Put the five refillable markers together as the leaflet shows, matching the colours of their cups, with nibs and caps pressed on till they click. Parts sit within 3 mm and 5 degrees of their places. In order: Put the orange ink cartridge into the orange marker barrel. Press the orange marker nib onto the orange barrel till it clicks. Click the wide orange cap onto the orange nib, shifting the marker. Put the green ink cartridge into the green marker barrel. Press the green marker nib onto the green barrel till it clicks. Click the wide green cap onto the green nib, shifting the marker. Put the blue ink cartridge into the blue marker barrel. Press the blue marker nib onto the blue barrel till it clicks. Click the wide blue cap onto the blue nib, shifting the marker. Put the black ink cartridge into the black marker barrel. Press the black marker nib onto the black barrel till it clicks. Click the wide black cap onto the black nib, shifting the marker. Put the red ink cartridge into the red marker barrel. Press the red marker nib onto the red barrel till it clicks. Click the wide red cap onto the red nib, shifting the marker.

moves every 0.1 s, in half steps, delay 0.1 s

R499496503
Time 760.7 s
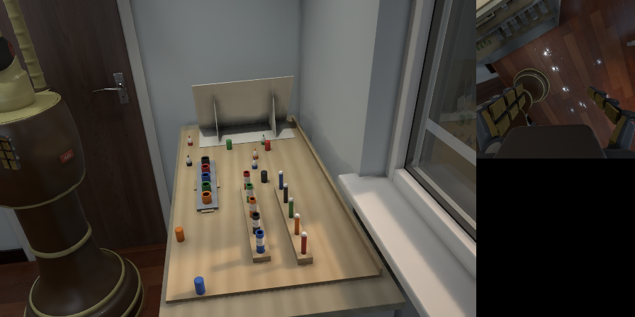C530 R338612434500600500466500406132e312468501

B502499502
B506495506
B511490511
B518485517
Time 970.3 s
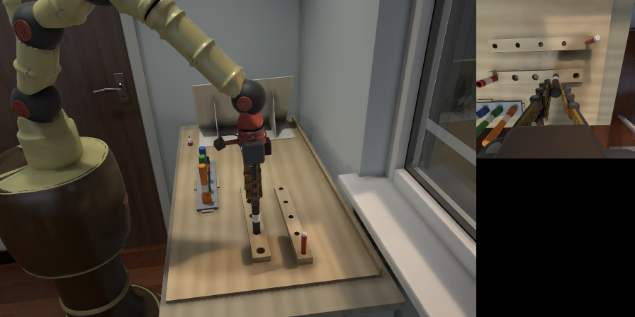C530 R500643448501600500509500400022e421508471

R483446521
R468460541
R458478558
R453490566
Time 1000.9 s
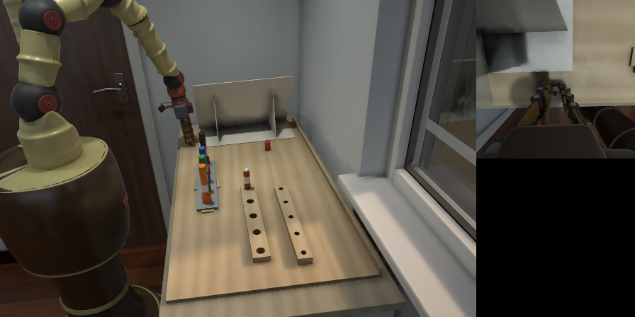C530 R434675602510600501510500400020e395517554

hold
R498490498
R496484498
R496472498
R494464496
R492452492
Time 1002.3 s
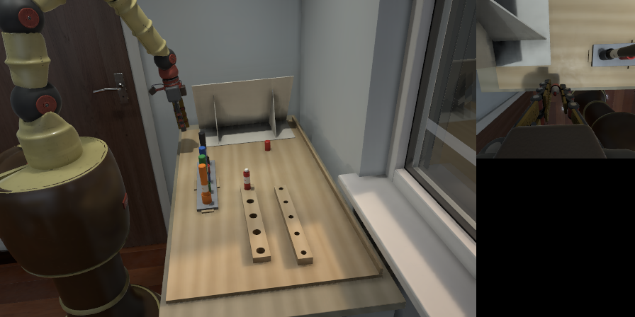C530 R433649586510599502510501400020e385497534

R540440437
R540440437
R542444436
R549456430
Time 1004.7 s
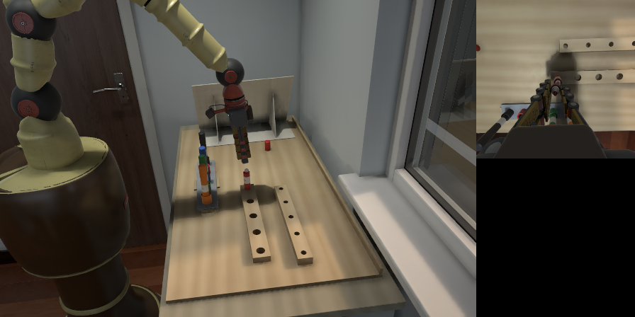C530 R494645505509600502510501400020e414502497

R500514494
R500506496
hold
R498498498
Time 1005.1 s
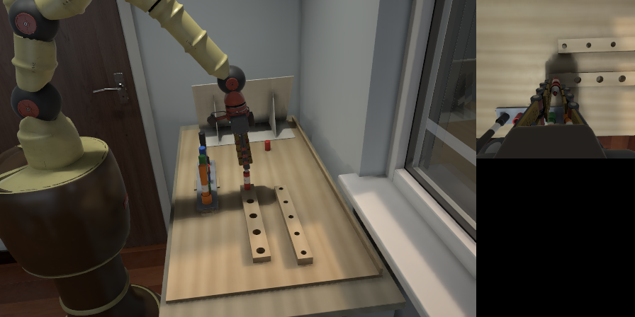C530 R495649504510600501510500400020e417504497

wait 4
R498500498
R496502498
R496504498
R496506498
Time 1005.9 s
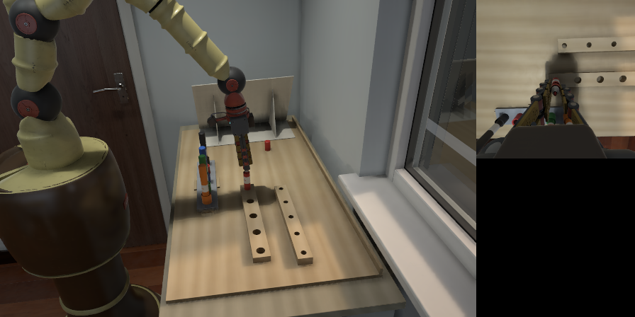C530 R495650504510600501510500400020e417504497

R498508498
R498508498
hold
hold
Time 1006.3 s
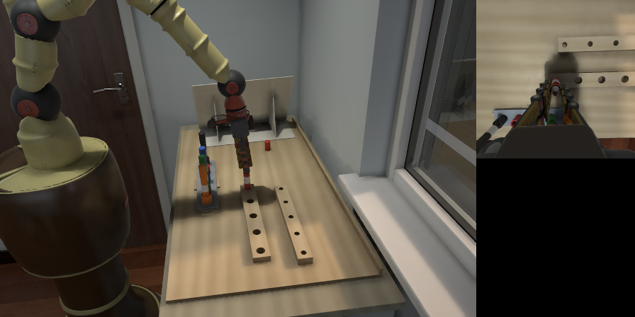C530 R494652504509600501510500400020e418505497

hold
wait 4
R498498498
hold
R498502498
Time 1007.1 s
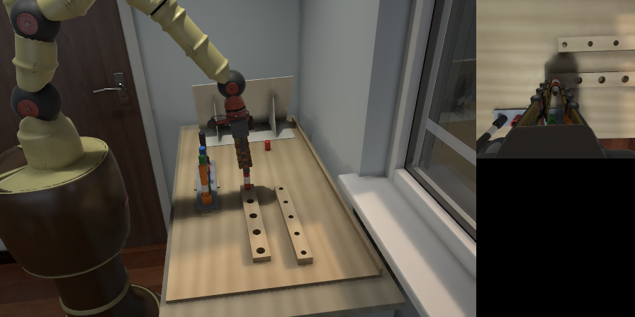C530 R494652504510600501510500400020e418505497

R500504498
R498504498
R498504498
R496504498
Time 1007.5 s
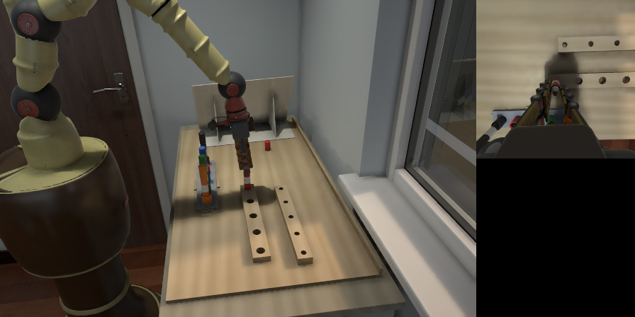C530 R495653504510600501510500400020e419506497

R496506498
R498510498
R498510498
R496512498
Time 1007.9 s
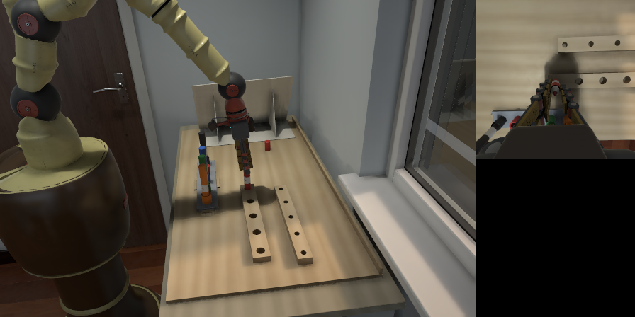C530 R495654504510600501510501400020e419506497

hold
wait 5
R494506498
R494502498
R494496498
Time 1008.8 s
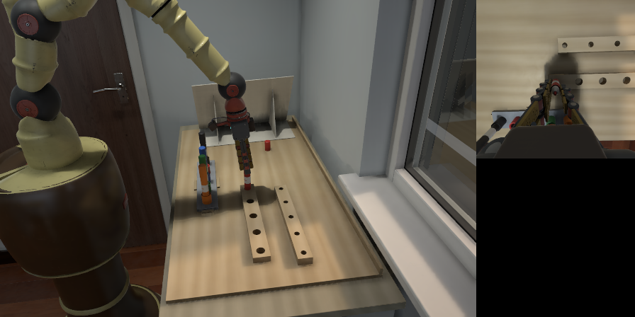C530 R495654504510599501510500400020e419507497

R494492498
R494490498
R496488498
R498490498
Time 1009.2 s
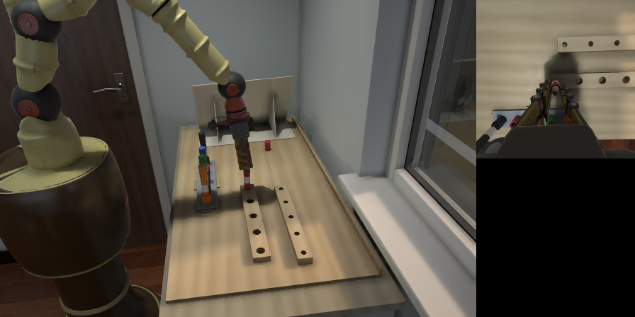C530 R495653504510600501510500400020e418506497

hold
hold
hold
hold
